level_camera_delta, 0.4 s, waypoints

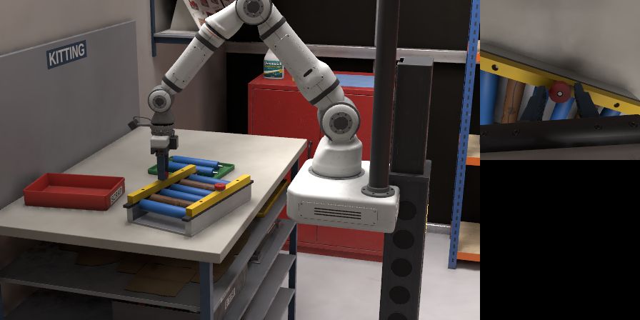R -228 680 2013, -1 100 -1, 10 1 99, 41. Base. Camera 780, 0 30 95, 100 0 0

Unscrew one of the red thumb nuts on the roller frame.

R500500501499613499500 B500500500
